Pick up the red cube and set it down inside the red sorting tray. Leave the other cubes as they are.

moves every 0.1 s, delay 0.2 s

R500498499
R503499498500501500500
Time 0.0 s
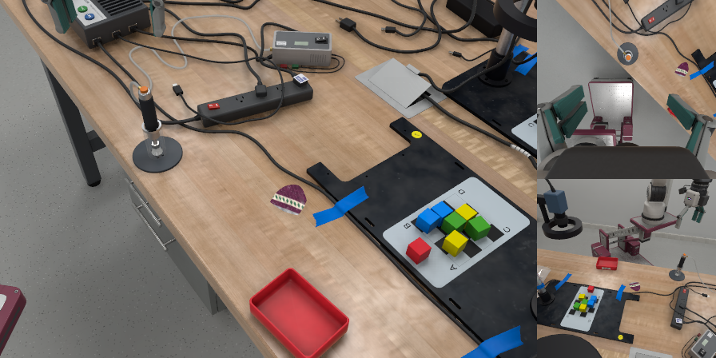C549 R446614419500600501599500485120e404518349

R508500495500503500500
R519502491500505500500
R531505487500507500500
R540509483500509500500
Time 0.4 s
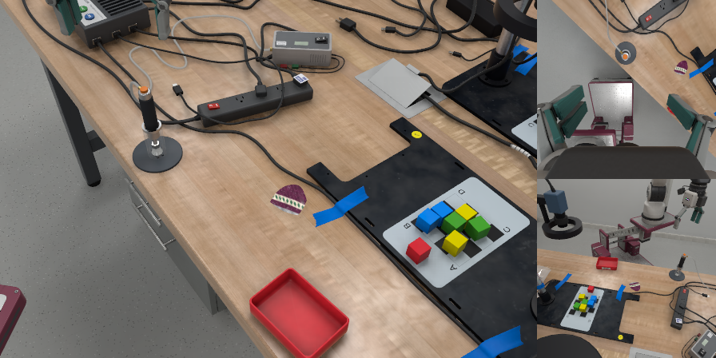C549 R448615418500600501598500483120e405518349

R545512481500509500495
R548514480500509500500
R548517480500509499485
R547518481501509499500
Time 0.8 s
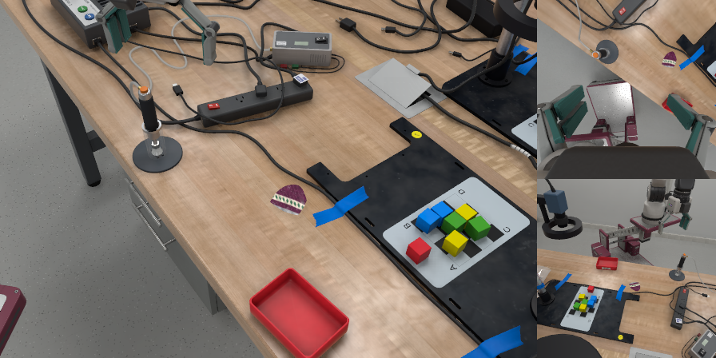C549 R467620410500600501595501469116e412520351

R546519480501509499488
R546520480500509499500
R546521481500509499489
R545521481500508500500
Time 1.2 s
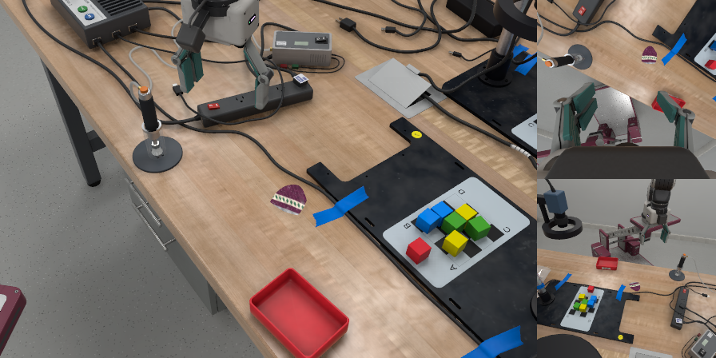C549 R488629402500600502590501456094e424526355

R546521481500509500489
R545522482500509499500
R545523481500509499489
R544523481500509499500
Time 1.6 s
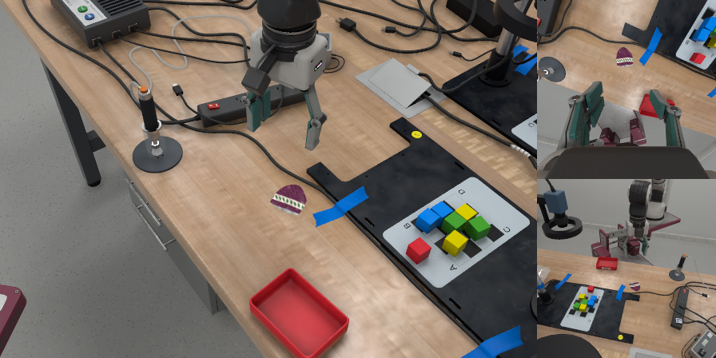C549 R508639394499600501583501445073e438535357

R544525481500509499491
R543525482501508499500
R543526482501509499500
R544526482500509499500
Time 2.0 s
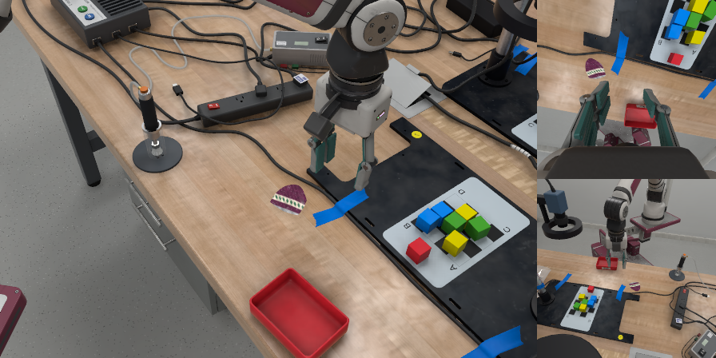C549 R526649387500600501576501435055e453548358

R543525482500509499500
R539521483500509499500
R535519485500509499500
R526513490501507499500
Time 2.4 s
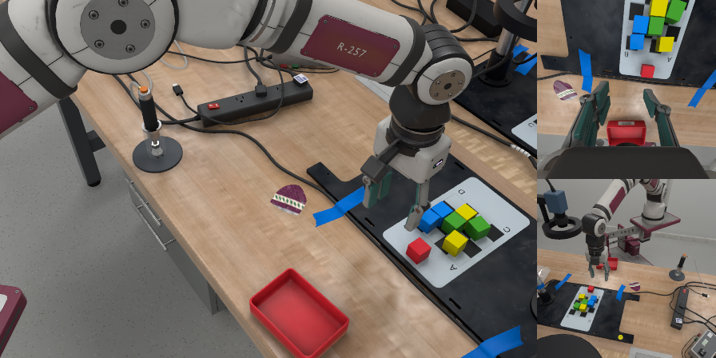C549 R545661379500600501567501426055e467566357

R518508492500504499500
R511503496500502499500
R506502498
hold
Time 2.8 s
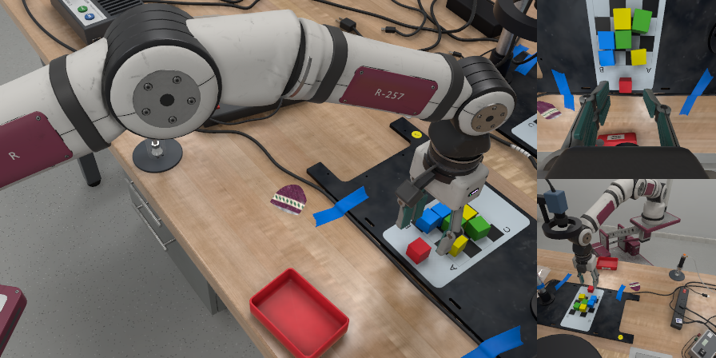C549 R558668374500600501559500419055e475582354

R500498500
hold
R499498499
hold
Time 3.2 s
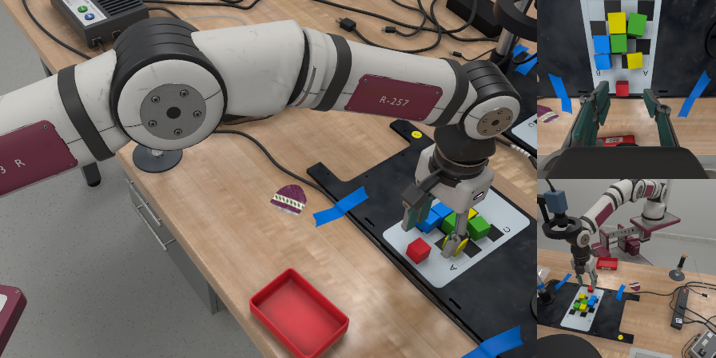C549 R560669374501600501558500419055e477585353

R497500500
R494504501500499499500
R493509502
R494513501500499500500
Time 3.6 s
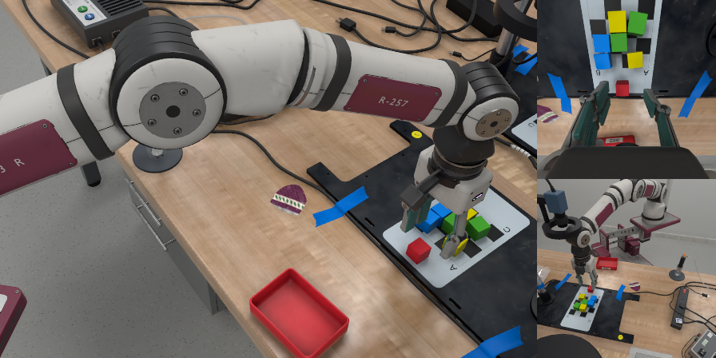C549 R559669374501600501558500419055e477585353

R496516501
R498514500
R499509500
R499505499
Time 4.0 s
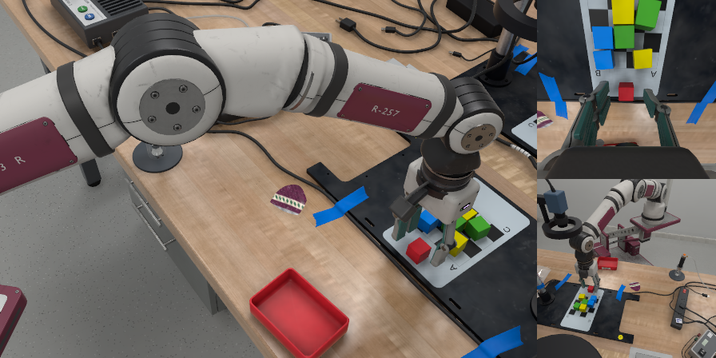C549 R557676375501600501559500420055e476585354

hold
hold
R499498500500500500460
R499498500500500500460
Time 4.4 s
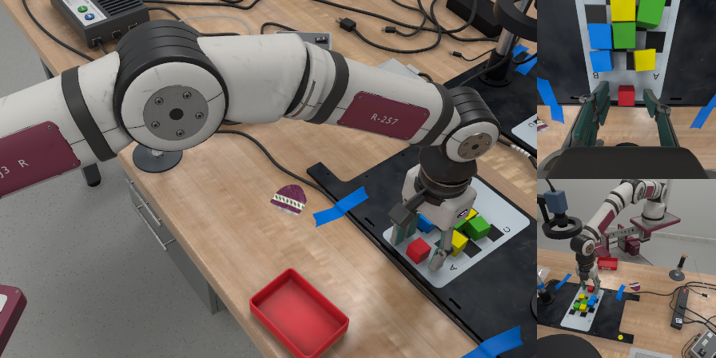C549 R557679375501600501559500420055e477587355

R499498499500500500460
R499497499500500500460
hold
hold
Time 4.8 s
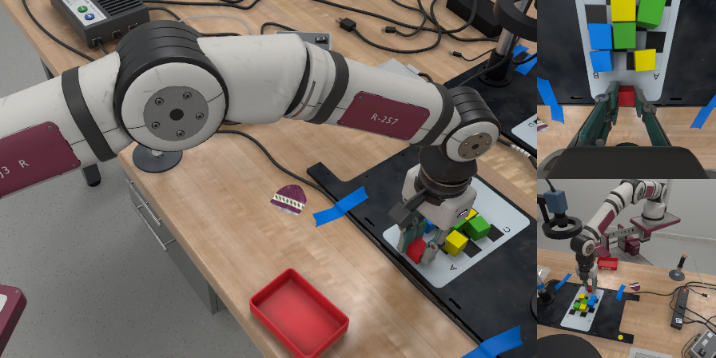C549 R557679375501600501559500420024e477587355

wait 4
R498497499
R498496499
hold
hold
hold
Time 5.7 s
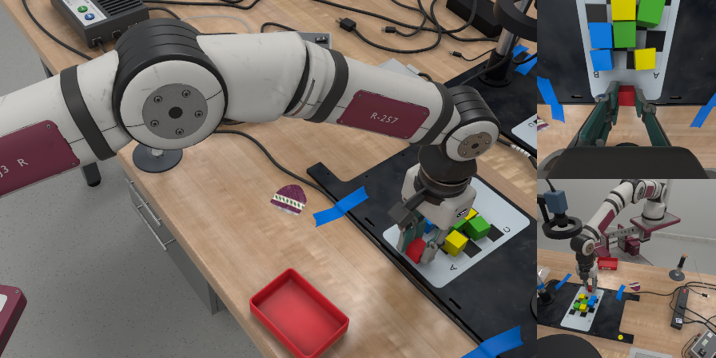C549 R557678375501600501559500420024e476586355

R499494499
R498489499
R495481498
R491476495
R482475490
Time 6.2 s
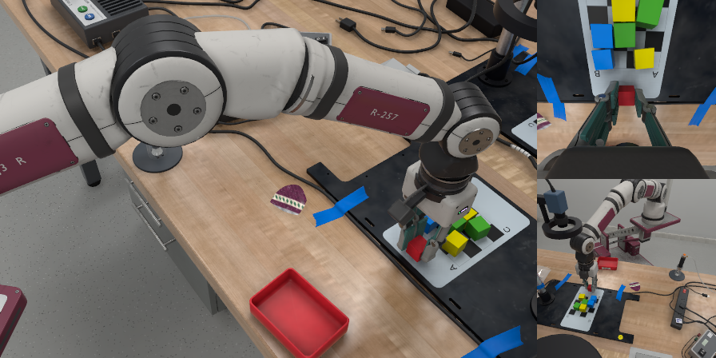C549 R557676374501600501559500420024e476585354

R472480484
R464485480500500500500
R458490477
R455495475
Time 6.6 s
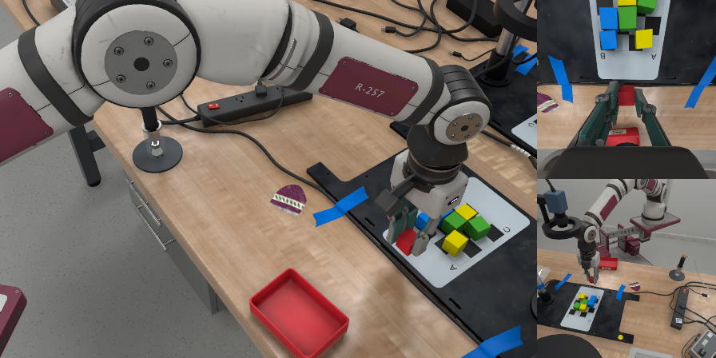C549 R549668370501600501559500420024e471570353

R454498474
R455500474
R457501475
R462503478
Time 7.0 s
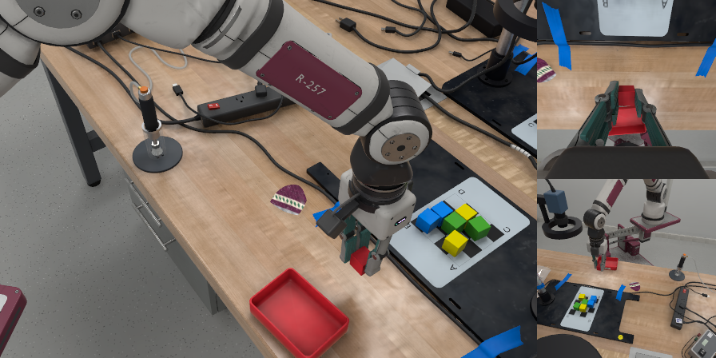C549 R531666360502600501559500420024e461552348

R469505483
R478506488
R485506491
R492505495
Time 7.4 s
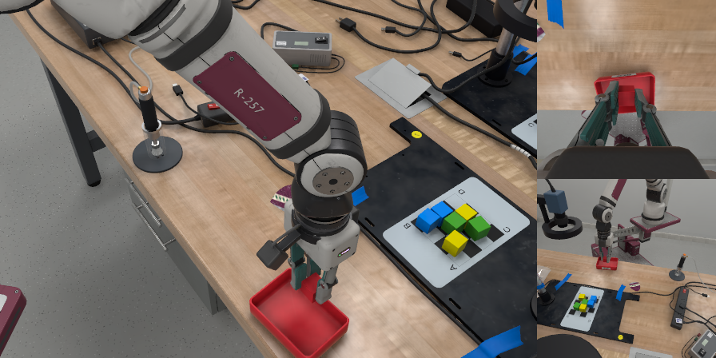C549 R515668351501600501559500420024e454543344

R496503498
hold
hold
hold
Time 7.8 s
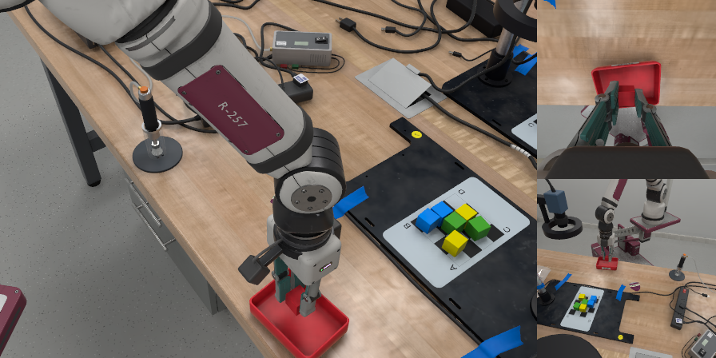C549 R511671349501600501559500420024e454542343

R500502499
R500506499
R499511499
R499514499
R499513499
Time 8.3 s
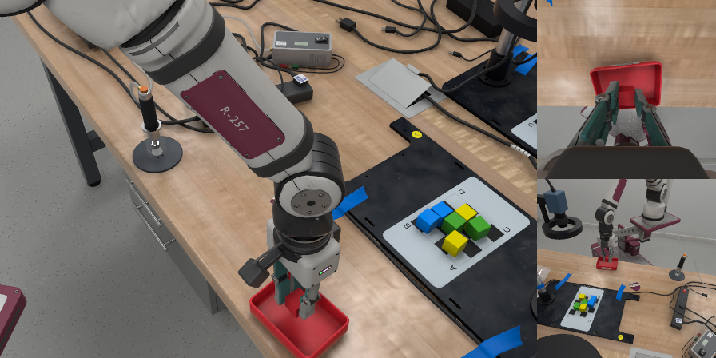C549 R511673349501600501559500420024e455543343

R499510500
R499506500
R499503500
hold
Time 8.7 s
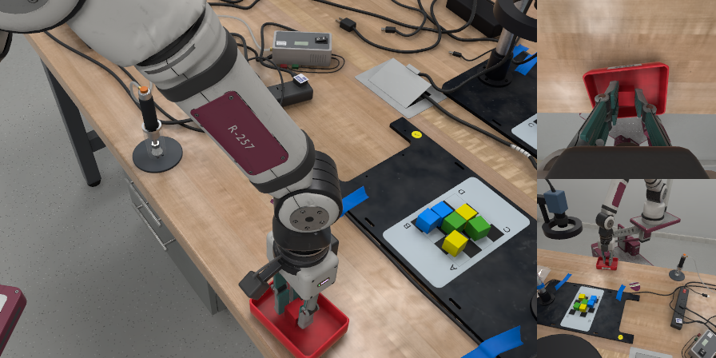C549 R510679348501600501559500420024e458547344

hold
R499499500500500500528
hold
hold
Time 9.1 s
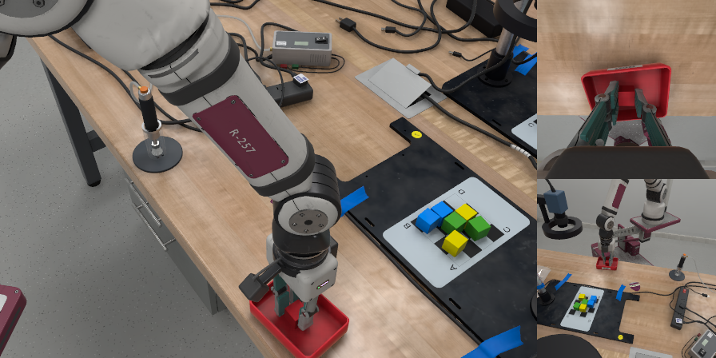C549 R511680349501600501559500420024e458548344

hold
hold
R499495499
R499490499
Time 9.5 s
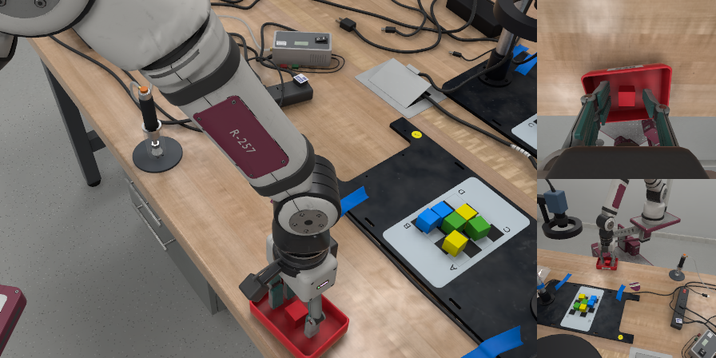C549 R511680349501600501559500420052e459548344

R499483499
R499476500
R500468500
R500462500
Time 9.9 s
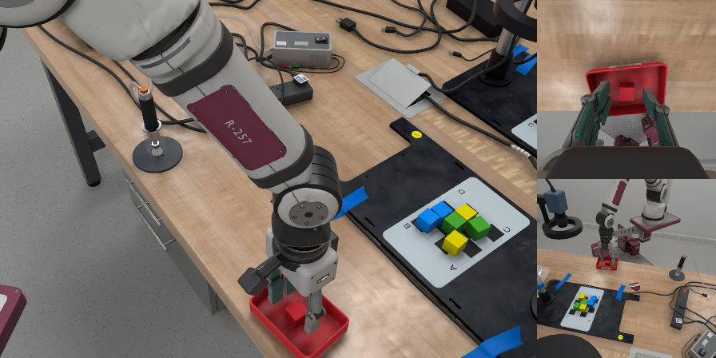C549 R510675349501600501559500420052e457546344

R499463500
R499467500
R499476499
R499484499
